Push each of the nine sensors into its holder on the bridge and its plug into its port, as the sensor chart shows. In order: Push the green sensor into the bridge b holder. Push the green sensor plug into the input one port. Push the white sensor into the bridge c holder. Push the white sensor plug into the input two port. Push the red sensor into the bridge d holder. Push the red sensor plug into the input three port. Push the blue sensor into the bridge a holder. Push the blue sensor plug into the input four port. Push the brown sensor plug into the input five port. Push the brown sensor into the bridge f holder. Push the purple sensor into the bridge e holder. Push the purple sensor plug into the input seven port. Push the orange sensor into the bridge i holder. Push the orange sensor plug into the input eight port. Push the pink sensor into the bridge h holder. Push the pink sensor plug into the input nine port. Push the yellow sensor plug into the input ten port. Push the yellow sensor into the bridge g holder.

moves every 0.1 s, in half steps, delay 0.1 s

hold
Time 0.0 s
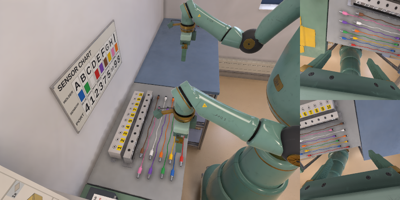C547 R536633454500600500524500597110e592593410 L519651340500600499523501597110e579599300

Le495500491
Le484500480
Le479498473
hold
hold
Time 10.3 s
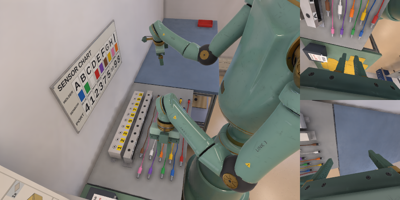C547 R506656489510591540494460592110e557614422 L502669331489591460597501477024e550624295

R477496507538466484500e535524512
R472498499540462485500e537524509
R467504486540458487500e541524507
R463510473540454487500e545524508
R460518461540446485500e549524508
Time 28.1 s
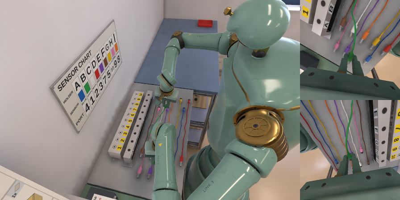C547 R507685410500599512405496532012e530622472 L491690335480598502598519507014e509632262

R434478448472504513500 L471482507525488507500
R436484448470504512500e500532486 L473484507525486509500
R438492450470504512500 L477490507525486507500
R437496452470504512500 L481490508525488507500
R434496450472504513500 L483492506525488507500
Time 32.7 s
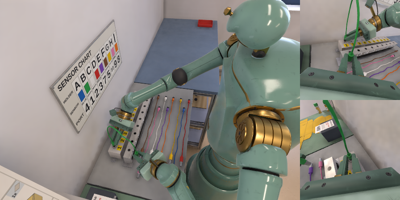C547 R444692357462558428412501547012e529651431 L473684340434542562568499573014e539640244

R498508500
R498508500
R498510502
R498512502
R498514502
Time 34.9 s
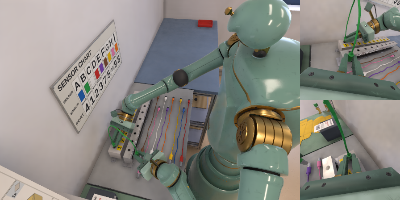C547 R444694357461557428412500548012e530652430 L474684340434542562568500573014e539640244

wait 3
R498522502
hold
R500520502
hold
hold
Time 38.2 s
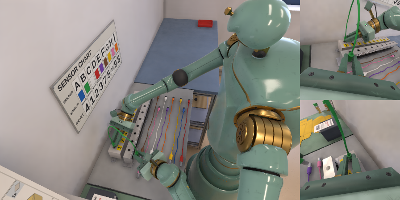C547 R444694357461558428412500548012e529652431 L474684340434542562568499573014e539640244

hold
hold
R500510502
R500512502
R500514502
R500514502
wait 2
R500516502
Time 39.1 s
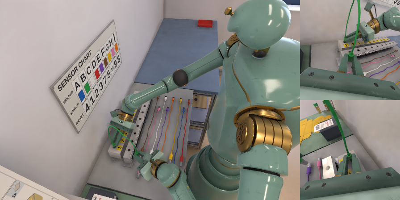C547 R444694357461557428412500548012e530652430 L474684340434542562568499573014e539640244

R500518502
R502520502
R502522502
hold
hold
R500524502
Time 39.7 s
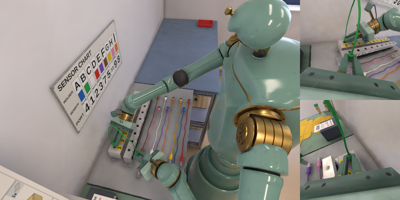C547 R444694357461557428412500548012e530653430 L474684340434542562568500573014e539640244

R500526502
R500528502
R500530502
hold
hold
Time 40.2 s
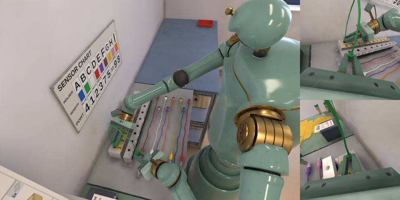C547 R444694357460556427412500548012e530653430 L474684340434542562568500573014e539640244

R500528502
R500524502
R500522502
R500518502
R500514502
R500512502
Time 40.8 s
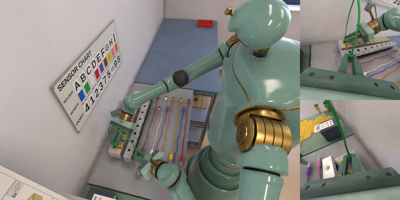C547 R444694357461557428412500548012e530653430 L474684340434542562568499573014e539640244

R500508502
R500506502
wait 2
R500504502
hold
R500502502
hold
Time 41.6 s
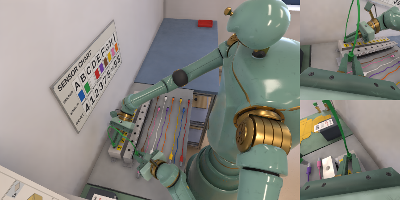C547 R444694357461558428412500548012e530652430 L473684340434542562568499573014e539640244

R502500502
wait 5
R502498502
hold
hold
R502496502
hold
R502494502
hold
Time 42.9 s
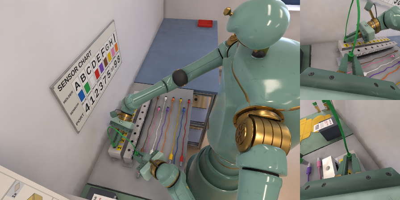C547 R444694357461559429412500548012e530652431 L473684340434542562568499573014e539640244

R502492502
hold
hold
hold
R502490502
hold
hold
R502490502
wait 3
R502488502
hold
R500488502
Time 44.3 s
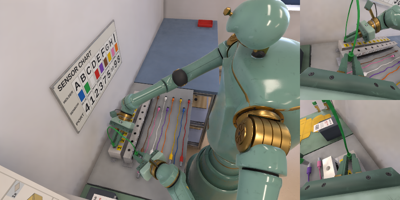C547 R444694357461559429412500548012e529652431 L473684340434542562568499573014e539640244

hold
hold
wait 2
R502488502
hold
R500488502
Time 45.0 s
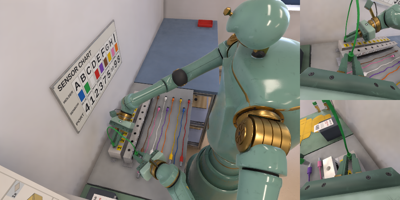C547 R444693357462559429412500548012e529652431 L473684340434542562568499573014e539640244

hold
hold
hold
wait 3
R502500504
R502504504
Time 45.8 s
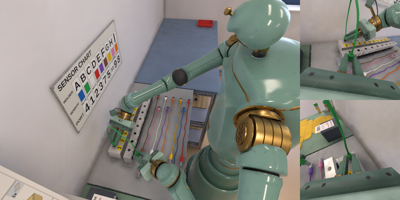C547 R444692357461558429412501548012e529652431 L473684340434542562568499573014e539640244

R500508504502500500500
R500512504
R500512504
R500514504
R500514504
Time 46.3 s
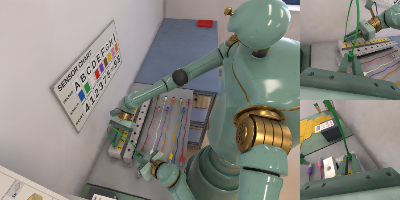C547 R444693357461558428412500548012e529652431 L474684340434542562568499573014e539640244

R500516504
R500520504
R499520506
R501518506
R499520506
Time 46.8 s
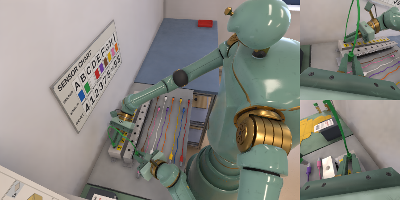C547 R444694357461557428412500547012e530653430 L474684340434542562568499573014e539640244

R500524504
R500528504
R498502502502500498500
hold
hold
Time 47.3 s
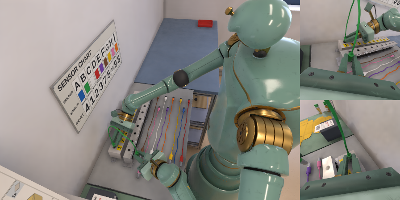C547 R444694357462557427412501547012e530653430 L473684340434542562568499573014e539640244

R500502502502502500500
hold
hold
R500502504504502500500
R500500504
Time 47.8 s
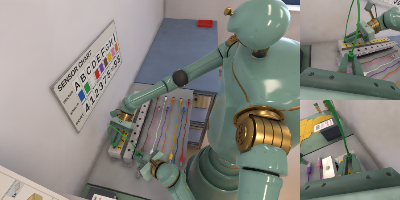C547 R444694357461558428412500548012e530653430 L473684340434542562568499573014e539640244

hold
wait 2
R500498504
hold
R502496502
hold
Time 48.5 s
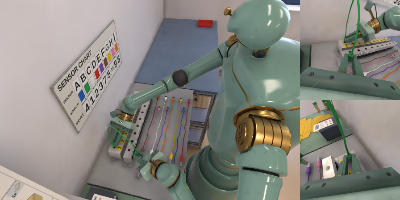C547 R444694357461559429412500548012e530653431 L473684340434542562568499573014e539640244

hold
hold
R502498500
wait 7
R502498500500500500514
R502498500500500500512
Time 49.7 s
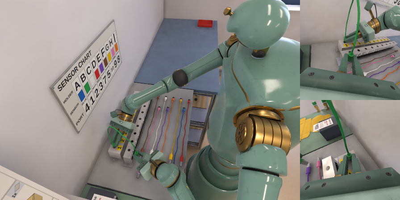C547 R444694357461559429412499548024e530653431 L473684340434542562568499573014e539640244

hold
R500500500
hold
R502494504
R503488508
R505484509502498498500
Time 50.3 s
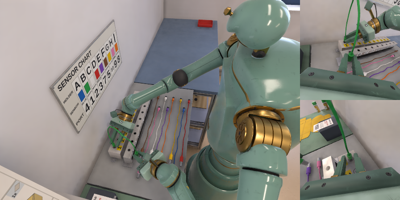C547 R444694358461559429413500548024e530653432 L473684340434542562568499573014e539640244

R507482507
R507484511504500498500
R508486515504500498500
R510484515506498497500
R512484518511498495500
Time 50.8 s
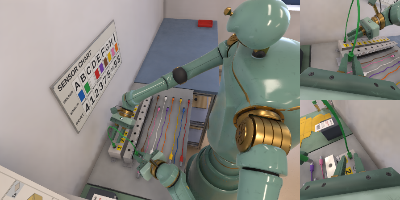C547 R446690361462562431412499548024e529651437 L473684340434542562568499573014e539640244

R514484520515498494500
R515486524517498492500
R521488529521496492500
R524488535521496491500
R531486542523496491500
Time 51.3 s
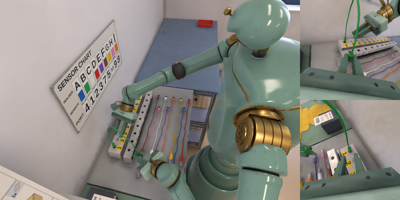C547 R450686367467574441411497546024e528647443 L473684340434542562568499573014e539640244

R537484547523496491500 L502500502
R540484553524496489500 L503500508500498500500
R543484558526496489500 L504498517500496500500
R547488562526496489500 L505498523500496500500
R550490567526496487500 L507498527500496500500
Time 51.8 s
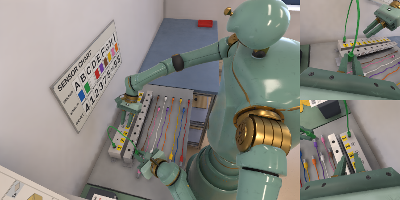C547 R460683381475587458410495542024e528640455 L474684343433542561567499574014e539643246

R552490569526494487500 L507500529500496500500
R554490569528494487500 L504500531500494500500
R554492567528496487500 L504498533500494500500
R553492565528496487497 L506498533500494500500
R549496560526496487500 L504500533500494500500
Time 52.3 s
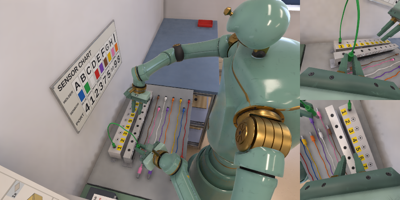C547 R474680399485597479408494538024e530632466 L475684351430542558564499577014e538652252

R545498558528496487500 L502500531500492500500
R542502555528496487500 L503500529500492500500
R542504553526496487500 L503500527500494500500
R542506553526496487500 L499500524500494500500
R542508555528496487500 L497500522500492500500
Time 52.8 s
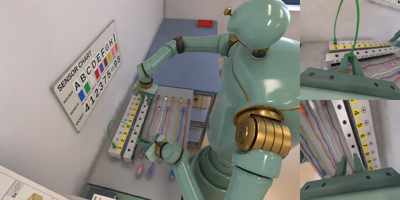C547 R485681415495600503406495533021e531625472 L475685358427542554559499581014e538661261

R540510553526496487500 L498500518500492500500
R540514549526496489500 L496500514500492502500
R539516547526496489500 L493500509500492502500e496514520
R537520547524496489500 L491500505500492500500
R533520544524496489500 L490502503500494500500
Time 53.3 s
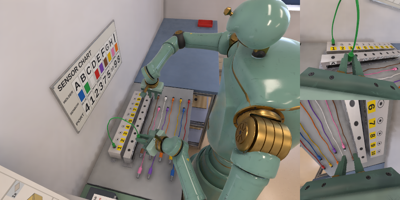C547 R495684429504596526404496529021e532621475 L474685362423542548552500585014e537666267

R535522543524496489500 L488502503500494500500
R533522540523498491500 L488502503500494500500
R532524538521498492500 L488502503500494500500
R530524536519498492500 L486502502500494500500
R528524536517498492500 L485502504
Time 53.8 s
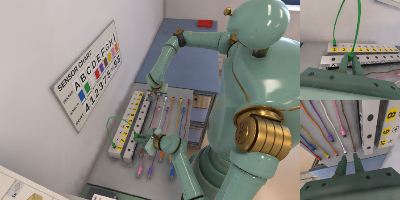C547 R504691440510589545403498526021e532621475 L470686363420542543548500588014e537669271

R526524531515498494500 L487502505
R527524529513498495500 L488502503
R525524529511498495500e513518508 L488502503
R523522527506498497500 L490502503
R519520524504500498500 L490502503
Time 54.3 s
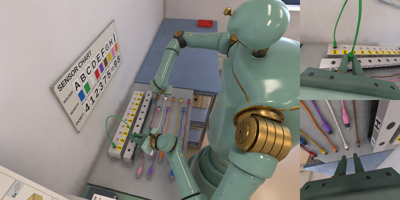C547 R510697449514582555403500524021e535624477 L466687364420542543547500588014e535668273

R518518520504500498500 L492502503
R509510511
hold
hold
hold
L500502500
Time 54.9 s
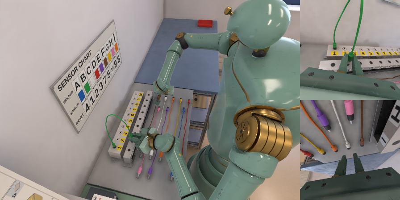C547 R513700452514581557403500524021e537626478 L465687364420542543547500588014e535668273

L500504500
L502506500
L502508500
L502508500
L500508500
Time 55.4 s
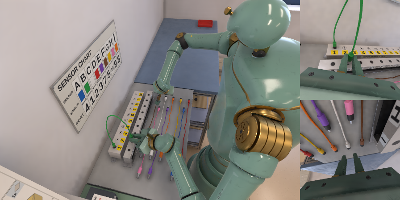C547 R513700452514581557403500524021e537626478 L465689364420542543547500588014e535669274

L500508500
L500512500
L500514502
L500512502
L500510502
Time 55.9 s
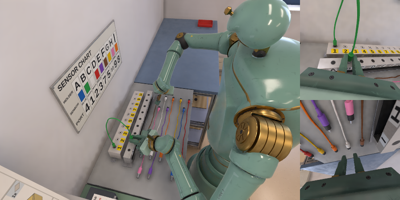C547 R513700452514581557403500524021e537626478 L465691364420542542547500588014e536669274

L500510502
L500512502
L500516502
L500518502
L500518502
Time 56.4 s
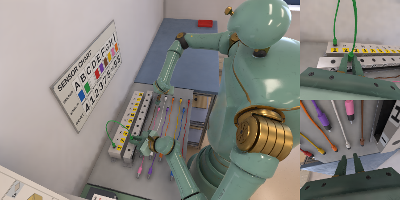C547 R513700452514581557403500524021e537626478 L465693364419541543547500588014e537670274

L500518502
L500522502
L498500502498500498500
hold
hold
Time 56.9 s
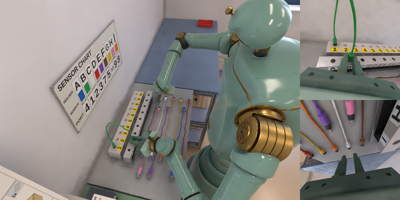C547 R513701452514581557403500524021e537626478 L465693364419542542547500588014e537670274

hold
hold
hold
L500498502500500498500
L500496502
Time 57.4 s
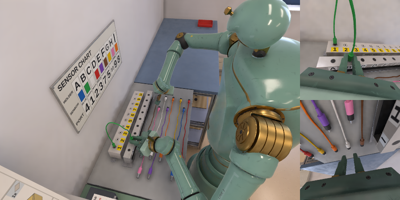C547 R513700452514581557403500524021e537626478 L465693364420542542547500588014e537670274

hold
hold
hold
L500496502502500502514
L500496502502500502512
L502500500500500500500
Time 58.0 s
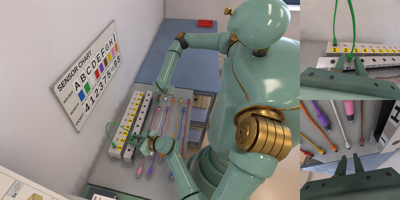C547 R513700452514581557403500524021e537626478 L465692364420542542547500589026e537670274

hold
L502496498
L506492497
L509490495
L511488493
L511488493498502500500
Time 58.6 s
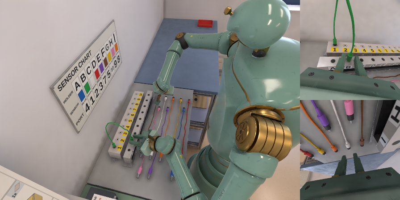C547 R513700452514581557403500524021e537626478 L466691364420542542547500589026e537670273

L513488492496502498500
L515488492494504497500
L517488492492506497500
L515490492489508495500
L515492494483510494500
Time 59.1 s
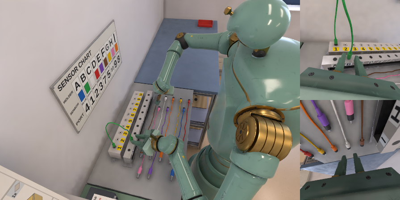C547 R513700452514581557403500524021e537626478 L470688361422546543550503587026e536667270

L517494492479514491500
L517496492477516489500
L517498492475516489500
L517500492473516489500
L519500492473518489500e464476500
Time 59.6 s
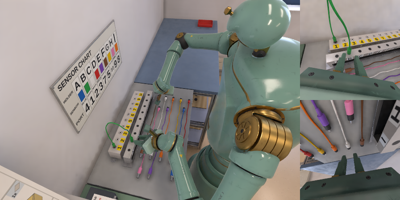C547 R513700452514581557403500524021e537626478 L474687359433561542561515577026e529661267

L519500492473518489500
L521502492471520486500
L521502494469520486500
L519502494469518486500
L519502494471518486500
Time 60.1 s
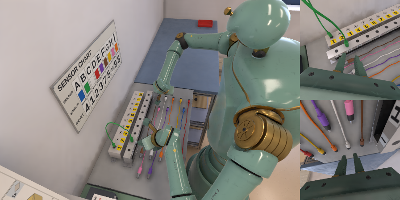C547 R513700452514581557403500524021e536626478 L480687358447578534576525560026e520657270

L517502494471520486495
L517504494469520486500
L517504496469520488500
L515506496469518488500
L511506495471518486500
